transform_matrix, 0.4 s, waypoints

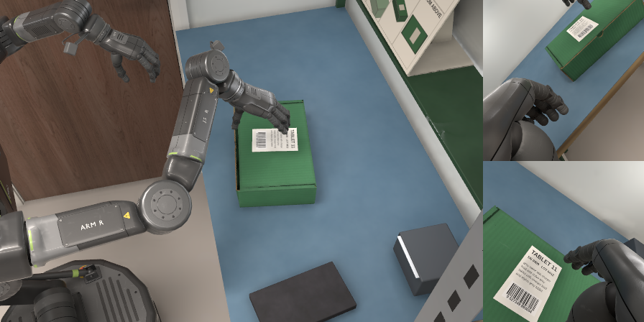R 654 -43 152, 1 1 -100, 93 -38 1, 96, tips 15 -12 123, 21 106 124, 4 106 126, -13 104 122, -28 103 103. L 444 247 153, 12 -8 -99, -84 53 -14, 60, tips 15 -9 125, 21 -84 126, 4 -84 125, -13 -85 122, -27 -87 109. Base. Camera 313 -782 1036, 23 58 -78, 91 -41 -4
right matrix: 0.380 0.925 0.010 0.654 0.925 -0.380 0.006 -0.043 0.010 0.007 -1.000 0.152; gripper: 0.096; thumb: 0.015 -0.012 0.123; index: 0.021 0.106 0.124; middle: 0.004 0.106 0.126; ring: -0.013 0.104 0.122; little: -0.028 0.103 0.103
left matrix: -0.533 -0.838 0.120 0.444 -0.846 0.528 -0.076 0.247 0.000 -0.142 -0.990 0.153; gripper: 0.060; thumb: 0.015 -0.009 0.125; index: 0.021 -0.084 0.126; middle: 0.004 -0.084 0.125; ring: -0.013 -0.085 0.122; little: -0.027 -0.087 0.109
base: 0.000 0.000 0.000

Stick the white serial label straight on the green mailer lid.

right matrix: 0.379 0.925 0.001 0.607 0.925 -0.379 0.006 -0.046 0.005 -0.002 -1.000 0.175; thumb: 0.015 -0.013 0.123; ring: -0.013 0.106 0.122; little: -0.028 0.104 0.103
left matrix: -0.533 -0.838 0.121 0.444 -0.846 0.528 -0.075 0.247 -0.001 -0.142 -0.990 0.153; gripper: 0.061
